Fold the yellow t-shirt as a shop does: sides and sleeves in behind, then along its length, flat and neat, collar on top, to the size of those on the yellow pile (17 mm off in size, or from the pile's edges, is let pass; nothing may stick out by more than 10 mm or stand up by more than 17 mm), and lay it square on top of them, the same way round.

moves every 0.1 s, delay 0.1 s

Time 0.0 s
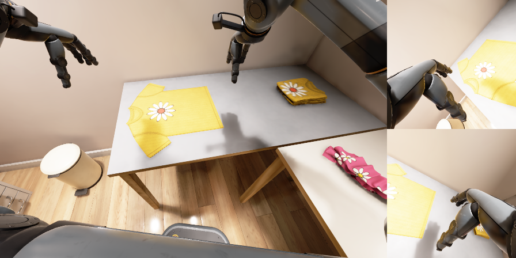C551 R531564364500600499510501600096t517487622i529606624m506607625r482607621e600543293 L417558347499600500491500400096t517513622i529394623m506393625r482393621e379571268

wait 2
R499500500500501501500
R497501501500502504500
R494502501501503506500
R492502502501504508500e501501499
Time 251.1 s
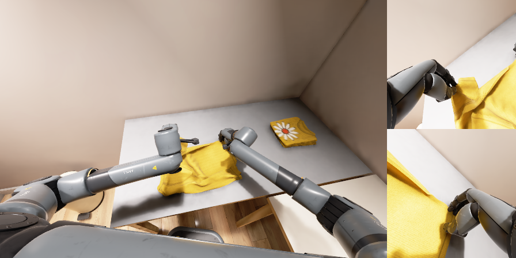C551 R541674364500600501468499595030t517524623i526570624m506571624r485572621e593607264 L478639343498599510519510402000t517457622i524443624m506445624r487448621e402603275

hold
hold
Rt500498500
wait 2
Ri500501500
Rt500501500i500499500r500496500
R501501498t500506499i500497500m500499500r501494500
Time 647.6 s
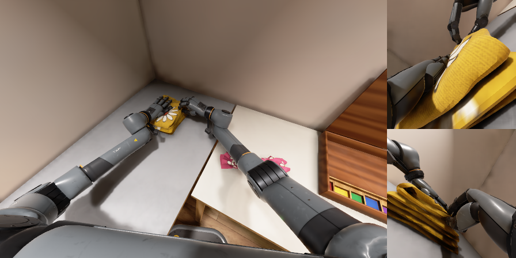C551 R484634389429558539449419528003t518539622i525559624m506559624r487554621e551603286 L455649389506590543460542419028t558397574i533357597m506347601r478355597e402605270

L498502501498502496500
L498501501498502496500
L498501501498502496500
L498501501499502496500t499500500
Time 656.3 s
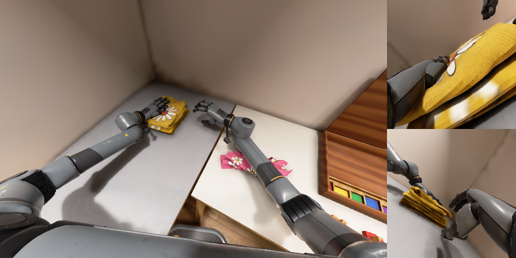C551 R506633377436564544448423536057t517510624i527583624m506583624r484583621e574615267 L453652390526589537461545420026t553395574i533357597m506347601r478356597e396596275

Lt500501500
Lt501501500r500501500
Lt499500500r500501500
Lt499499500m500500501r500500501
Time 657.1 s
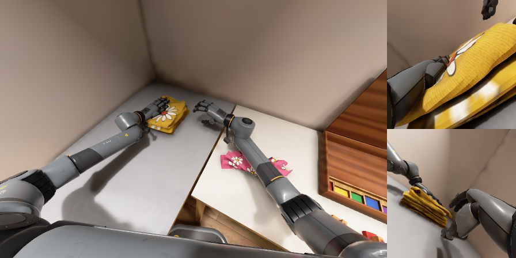C551 R506633377436564544448423536057t517510624i527583624m506583624r484583621e574615267 L453651390526589537461545420026t552395574i533357597m506347602r478357599e396596275

Lr500501500
Lt501501500
L500499500r500500499
L500496500r500500498
L501493500t499500500r500500498
L501491499t501500500r500500497
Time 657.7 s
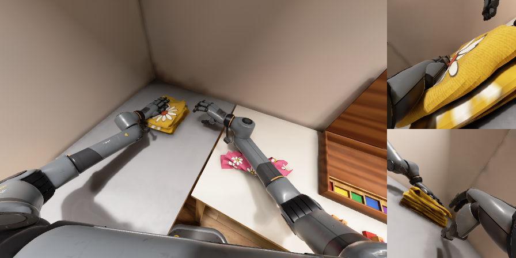C551 R506633377436564544448423536057t517510624i527583624m506583624r484583621e574615267 L453650390526589537461545420027t554396574i533357597m506347602r478359601e395595275

L500491500t504500500m500500499r500495490
L500491500r500495492
L501491500t503501500r500498498
L500491500m500499500
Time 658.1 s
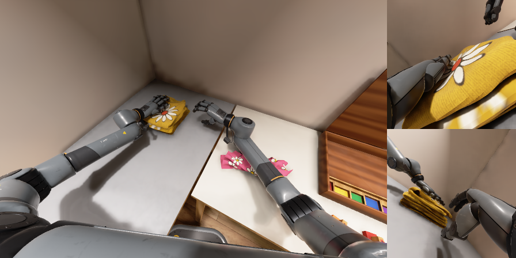C551 R506633377436564544448423536057t517510624i527583624m506583624r484583621e574615267 L453647390526589537461545420027t557396574i533357597m506348602r478356594e394594275

L500491500r500502504
L500492500
L500492500
L500492500
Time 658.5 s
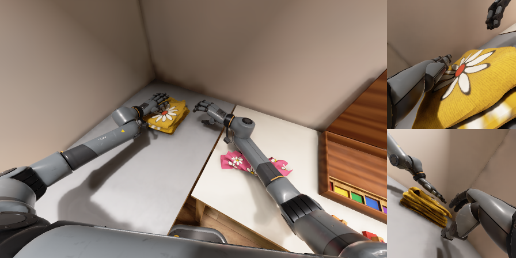C551 R506633377436564544448423536057t517510624i527583624m506583624r484583621e574615267 L453643390526589537461545420028t558397574i533357597m506347601r478356597e393592275

L501492500
L502493499r500500499
L504493498499501499500
L506493497
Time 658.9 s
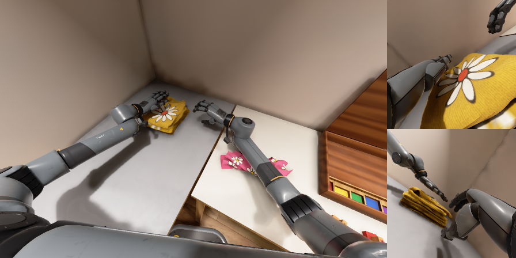C551 R506633377436564544448423536057t517510624i527583624m506583624r484583621e574615267 L454640390526589537461545420028t558397574i533357597m506347601r478356598e392590276

L508492496499501499500r500499500
L509494495498501498500r500500501
L511493495498501497500r500500501
L512493494498502497500
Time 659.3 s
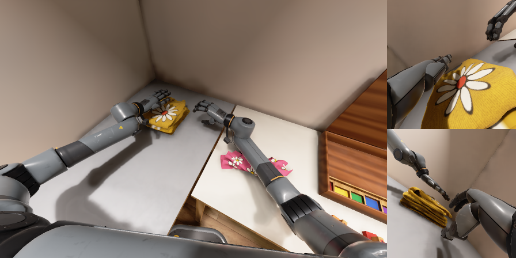C551 R506633377436564544448423536057t517510624i527583624m506583624r484583621e574615267 L457637388529589535460544419028t558397574i533357597m506347601r478356597e391588276

L513493494497502497500
L514493493497502497500
L515493493497502497500
L516494492497502497500
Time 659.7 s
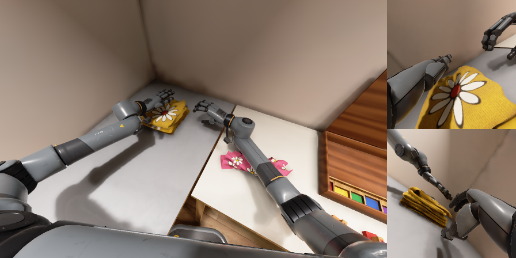C551 R506633377436564544448423536057t517510624i527583624m506583624r484583621e574615267 L463634386534589531460543419028t558397574i533357597m506347601r478356597e390586277

L516494492497502497500
L516494492497502496500
L511496495498502498500
L505498498499501499500
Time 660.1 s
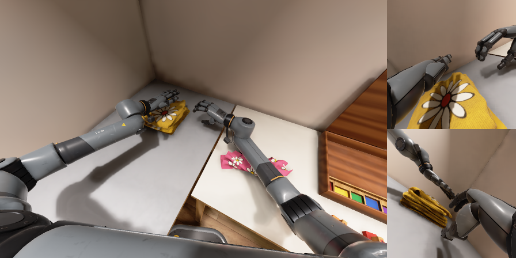C551 R506633377436564544448423536057t517510624i527583624m506583624r484583621e574615267 L470632382539588526460541418028t558397574i533357597m506347601r478356597e390585278

hold
hold
L500506500
L501512500499500500500
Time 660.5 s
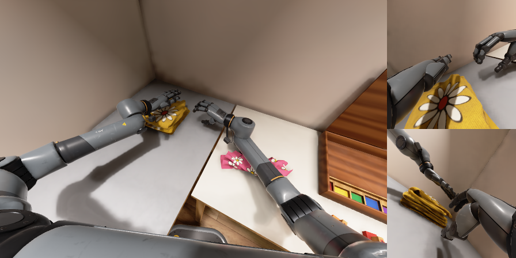C551 R506633377436564544448423536057t517510624i527583624m506583624r484583621e574615267 L471631382540588524460541418028t558397574i533357597m506347601r478356597e390585279

L502515500
L502513501499501499500
L501513501
L501511501
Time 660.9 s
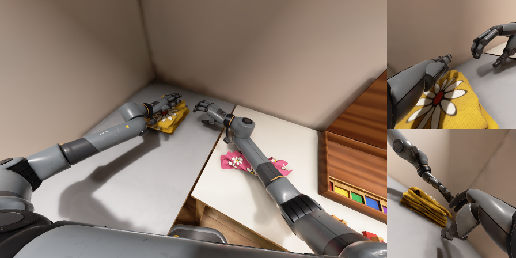C551 R506633377436564544448423536057t517510624i527583624m506583624r484583621e574615267 L472637382541588523459540418028t558397574i533357597m506347601r478356597e392587279

L501510500
L500508500
L500508500
L501507500
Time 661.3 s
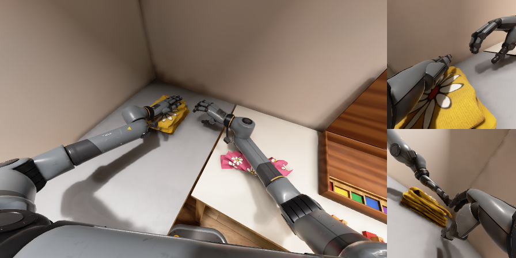C551 R506633377436564544448423536057t517510624i527583624m506583624r484583621e574615267 L472641382541588523459540418028t558397574i533357597m506347601r478356597e393589280

L501507500
L500507501
L500506500
L501505500
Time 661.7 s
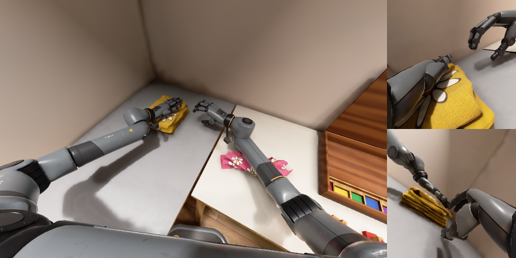C551 R506633377436564544448423536057t517510624i527583624m506583624r484583621e574615267 L472644382541588523459540418028t558397574i533357597m506347601r478356597e394590280

L500505500
L500505500501500500500
L500505500
L500505500
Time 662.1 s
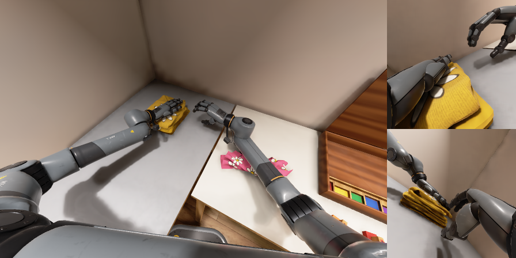C551 R506633377436564544448423536057t517510624i527583624m506583624r484583621e574615267 L472646382541588523459540418028t558397574i533357597m506347601r478356597e395592280

L500504501
L501504501501499501500
L501504500502498502500
L500504500503498504500
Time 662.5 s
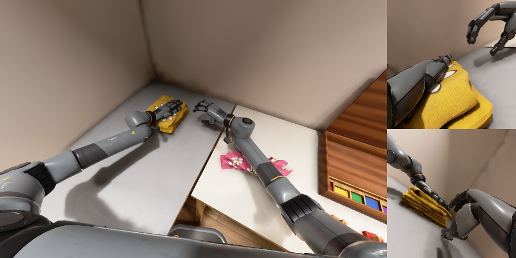C551 R506633377436564544448423536057t517510624i527583624m506583624r484583621e574615267 L472648382541588524460541418028t558397574i533357597m506347601r478356597e396594279

L501503500503498505500
L501503500504497505500
L501504500504497505500
L500504500503497506500
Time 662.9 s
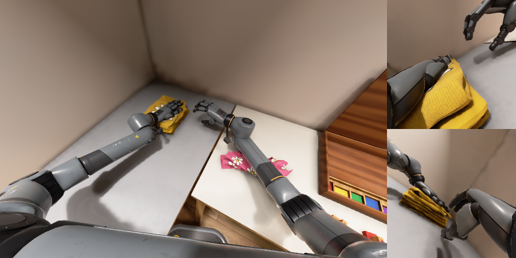C551 R506633377436564544448423536057t517510624i527583624m506583624r484583621e574615267 L472650383534589530460542419028t558397574i533357597m506347601r478356597e400600275

L500502500503497505500
L501503500503497504500
L500503500503498504500
L500503500502498503500
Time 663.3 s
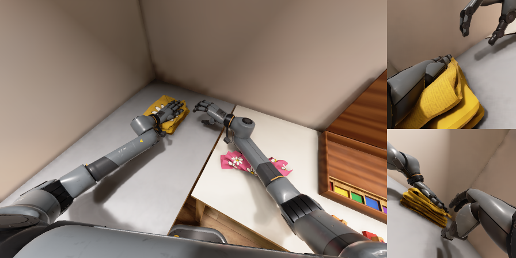C551 R506633377436564544448423536057t517510624i527583624m506583624r484583621e574615267 L472651383526590535460543419028t558397574i533357596m506347601r478356597e404606272

hold
Lr500500499
L500502500501500501500m500501500
hold
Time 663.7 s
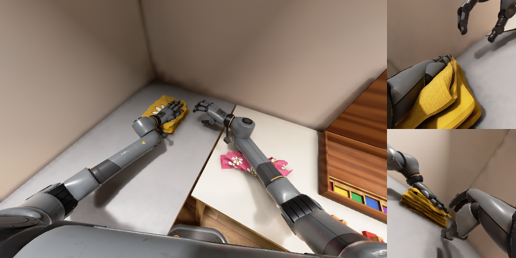C551 R506633377436564544448423536057t517510624i527583624m506583624r484583621e574615267 L472651383523590537461544419028t558397574i533357596m506347601r478356597e406608271

hold
Lr500500501
hold
hold
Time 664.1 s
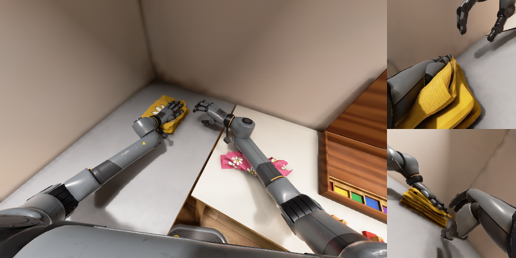C551 R506633377436564544448423536057t517510624i527583624m506583624r484583621e574615267 L472652383522590538460544420028t558397574i533357596m506347601r478355596e406608270

hold
L501502500
hold
Lt499500500
Lt498500500
Lt498499500
Lt497499500r500501500
Lt496499500
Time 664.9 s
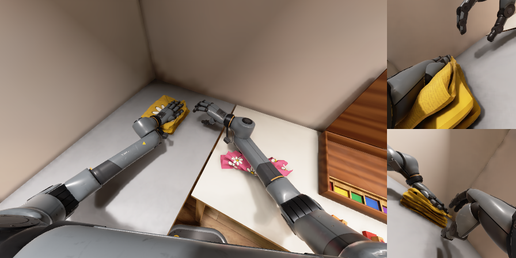C551 R506633377436564544448423536057t517510624i527583624m506583624r484583621e574615267 L472652383523590538460544420027t556396574i533357596m506347601r478355597e406608270

Lt497499500
hold
hold
L500500500
L500499500
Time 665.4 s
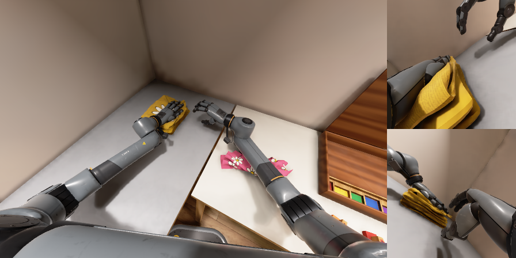C551 R506633377436564544448423536057t517510624i527583624m506583624r484583621e574615267 L472652383523590538460544420026t553395574i533357596m506347601r478356597e406608270

L500497500t500501500
L500494500
L500491500t500500501
L500490500t498499500r500499500
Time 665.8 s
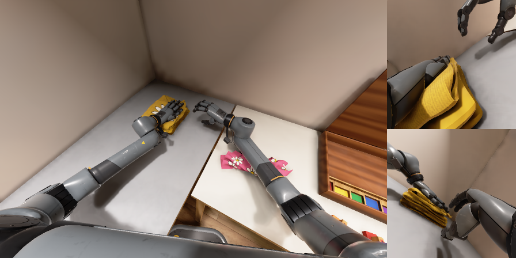C551 R506633377436564544448423536057t517510624i527583624m506583624r484583621e574615267 L472650383522590538460544419027t553396574i533357596m506347601r478356597e406608270

L500489500t501499500
L500489500t505501500
L501488500
L501489500t502501500
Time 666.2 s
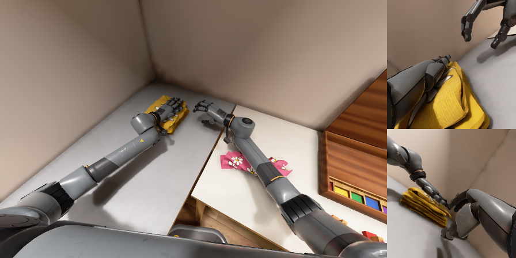C551 R506633377436564544448423536057t517510624i527583624m506583624r484583621e574615267 L472645383522590538460544419027t556396574i533357596m506348601r478355597e404606271

L500490500t502501500
L500491500t501500500
L499493499
L498494496t499500500
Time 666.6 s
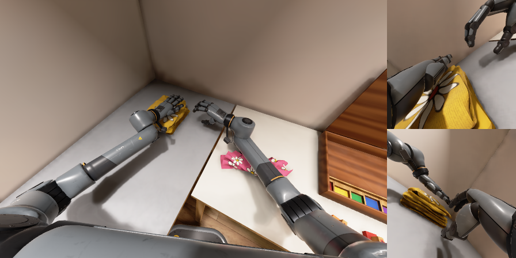C551 R506633377436564544448423536057t517510624i527583624m506583624r484583621e574615267 L472641383522590538460544419028t559397574i533357596m506348601r478355597e403605272

L497494492t501500500e491495496
L496494489t499499500
L494495486t499499500
L493495483
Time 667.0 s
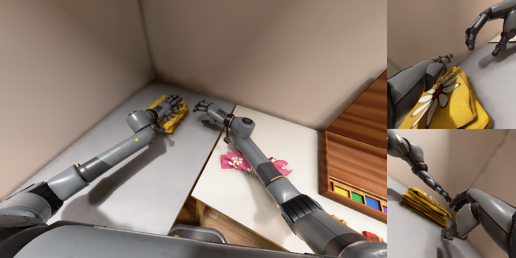C551 R506633377436564544448423536057t517510624i527583624m506583624r484583621e574615267 L471638379522590538460544419028t560397574i533357596m506348601r478355597e399603270

L492495480499500500500t501500500
L491495478
L491496477499500501500
L490496475t499500500
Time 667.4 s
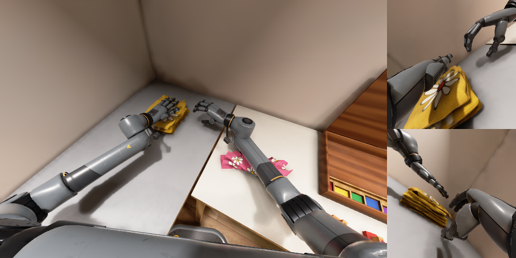C551 R506633377436564544448423536057t517510624i527583624m506583624r484583621e574615267 L467636371522590537460543419028t560397574i533357596m506348601r478355597e394601263

L489496474t498499500
L490497476
L494498485
hold
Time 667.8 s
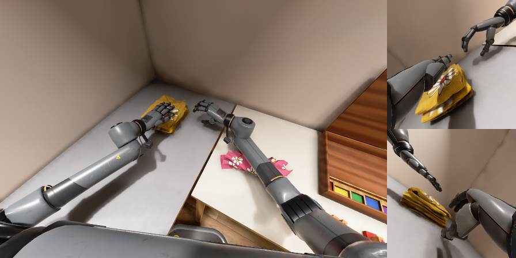C551 R506632377436563544448423536057t517510624i527583624m506583624r484583621e574615267 L463635360521590537460543419028t559397574i533357596m506348601r478355597e389599253

Lt501500500
hold
L500500499
L493500492
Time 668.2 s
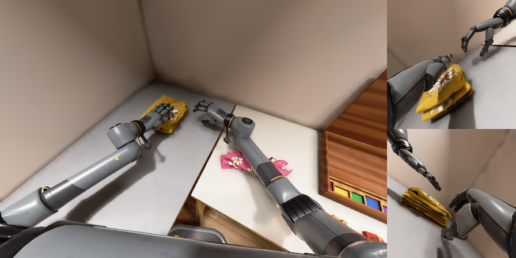C551 R506633377436564544448423536057t517510624i527583624m506583624r484583621e574615267 L463635360522590537460543419028t560397574i533357596m506348601r478355597e389598251

L484500482499500501500
L479500476499500502500t498499500
L478500475499499502500
L479500477
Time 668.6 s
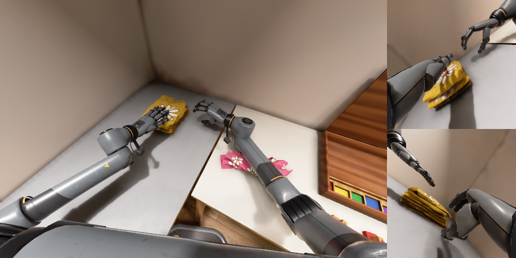C551 R506633377436564544448423536057t517510624i527583624m506583624r484583621e574615267 L456634352520591536460541418028t560397574i533357596m506348601r478355597e385594245

L481500479499500502500t500500501
L483500481498500502500
L484500483
L484500485499500501500
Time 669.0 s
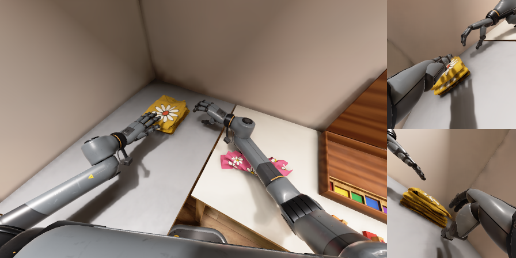C551 R506632377436564544448423536057t517510624i527583624m506583624r484583621e574615267 L448634343518592535459539417028t560397574i533357596m506348601r478355597e381587234

L486500486498500501500t499499500
L487502488498500501500
L487504489498500502500
L488507490498500502500t497499500
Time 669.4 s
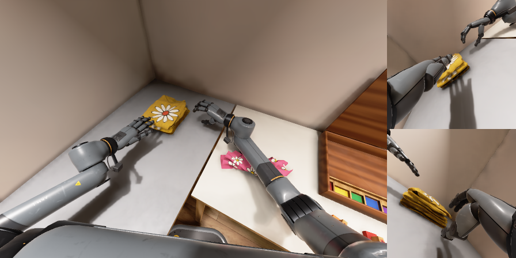C551 R506632377436564544448423536057t517510624i527583624m506583624r484583621e574615267 L441635337517593533459537417028t560398574i533357596m506348601r478355597e379580228

L488509490498500501500t495498500
L489512491497499501500
L490514493t499499500
L492515495498500501500
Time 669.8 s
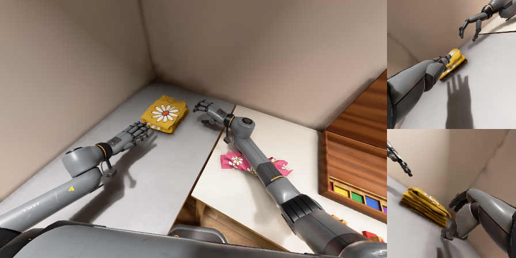C551 R506632377436564544448423536057t517510624i527583624m506583624r484583621e574615267 L437639333515594530459533415027t556396574i533357596m506348601r478355597e378576225

L495515496
L498514498t501500500
L499515500
L500515502
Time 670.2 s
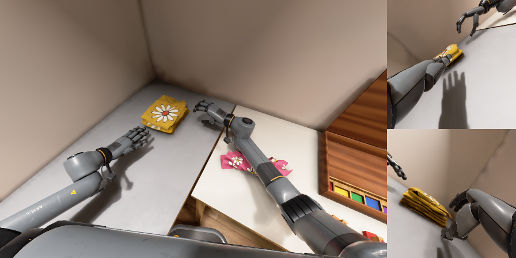C551 R506633377436564544448423536057t517510624i527583624m506583624r484583621e574615267 L435646331514595528458532415028t558397574i533357596m506348601r478355597e379578224

L500515502
L500515502
L501515502t498499500
L501513503
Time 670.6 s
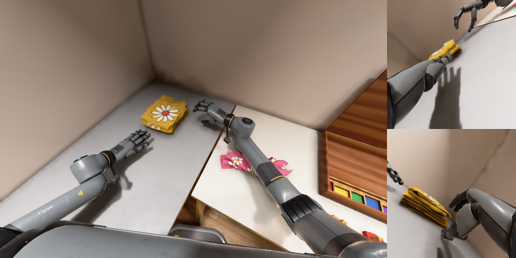C551 R506633377436564544448423536057t517510624i527583624m506583624r484583621e574615267 L435652332514595528458532415028t560397574i533357596m506348601r478355597e381583224

L502511503
L502508503t501500500
L502506504
L502505505
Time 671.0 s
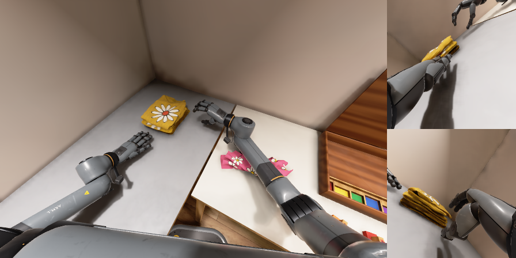C551 R506633377436564544448423536057t517510624i527583624m506583624r484583621e574615267 L436657334514595528458532415028t559397574i533357596m506348601r478355597e382587225

L503504505t499500500
L503503506
L503502507
L502501505t497499500
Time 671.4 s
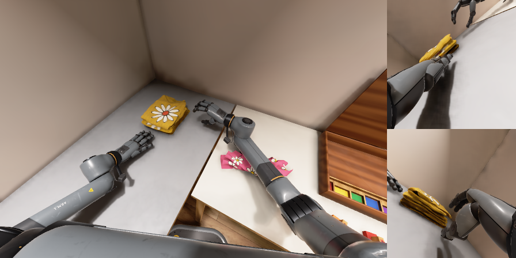C551 R506633377436564544448423536057t517510624i527583624m506583624r484583621e574615267 L437659336514595528458532415029t561398574i533357596m506348601r478355597e383589228

hold
Lt499499500
hold
hold
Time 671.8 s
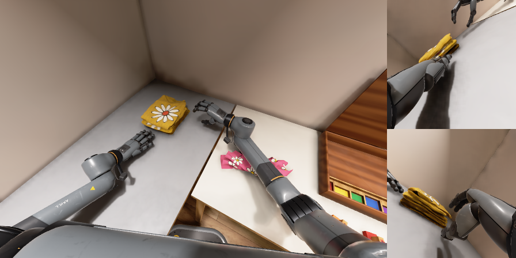C551 R506632377436564544448423536057t517510624i527583624m506583624r484583621e574615267 L437659337514595528458532415028t558397574i533357596m506348601r478355597e383590229

L501500501
L502500502
L502500503
L501500504
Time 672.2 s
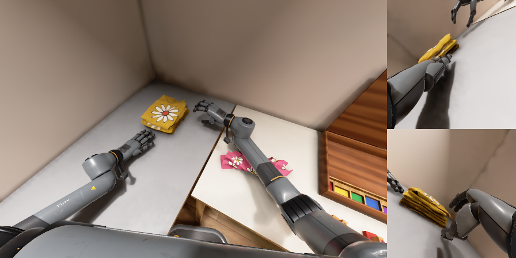C551 R506633377436564544448423536057t517510624i527583624m506583624r484583621e574615267 L438659338514595528458532415028t559397574i533357596m506348601r478355597e384591229

L501500504
L501500503
L502500502
L502499503
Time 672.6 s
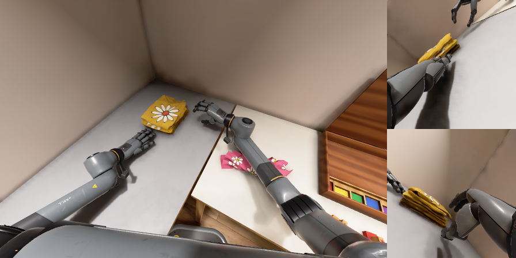C551 R506633377436564544448423536057t517510624i527583624m506583624r484583621e574615267 L438659339514595528458532415028t559397574i533357596m506348601r478355597e384591231

L501499503
L501500503
L501500502
L502500502
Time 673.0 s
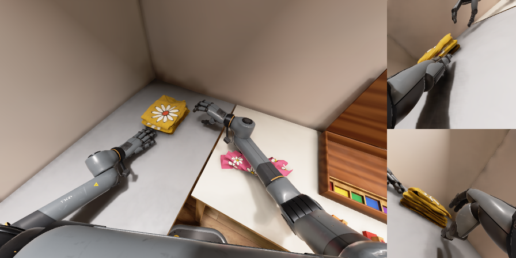C551 R506633377436564544448423536057t517510624i527583624m506583624r484583621e574615267 L439659341514595528458532415028t559397574i533357596m506348601r478355597e384592232

L502500502
L501500503
L501500503
L501499502m500499500
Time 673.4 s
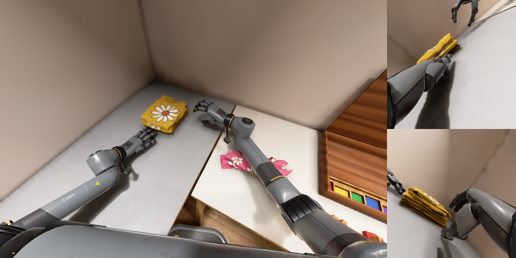C551 R506632377436564544448423536057t517510624i527583624m506583624r484583621e574615267 L439659342514595528458532415027t559397574i533357596m506348602r478355597e384592233

L502499502
L502499503
hold
L501500502m500499498
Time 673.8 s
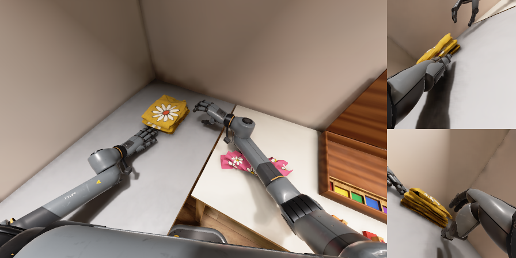C551 R506632377436564544448423536057t517510624i527583624m506583624r484583621e574615267 L440659343514595528458532415028t559397574i533357596m506348602r478355597e384593234

L501500502
L501500502
L501500502m500499499
L501500502
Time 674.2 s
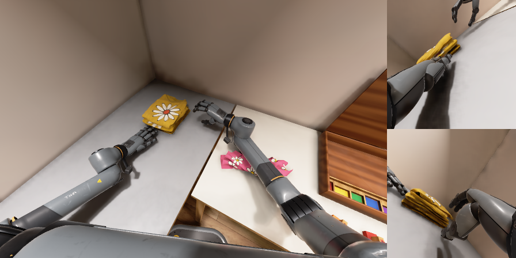C551 R506632377436564544448423536057t517510624i527583624m506583624r484583621e574615267 L440659343514595528458532415028t559397574i533357596m506347601r478355597e384593235

hold
hold
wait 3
L501499502
L502499504
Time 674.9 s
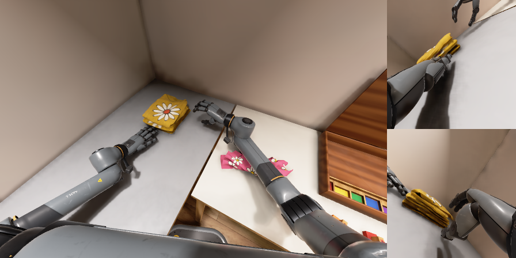C551 R506633377436564544448423536057t517510624i527583624m506583624r484583621e574615267 L440659344514595528458532415028t559397574i533357596m506347601r478355597e384593235

L503500504
L502500504
L501500503
L501500502
